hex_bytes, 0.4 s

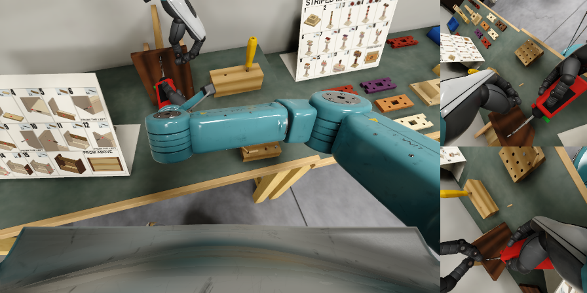R -114 357 347, -37 2 93, 21 98 6, 28, tips 3 21 123, 22 56 122, 3 72 125. L -103 314 408, -46 88 -11, -86 -47 -21, 0, tips 14 -57 116, 21 -45 120, 4 -51 122. Base. Head 0 62. Camera 1367, 0 88 47, 100 0 0

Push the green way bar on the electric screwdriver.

800800800800800800DD98008008008008008008008008007FA800803800800800E56800800800800800800800800800800800800800800
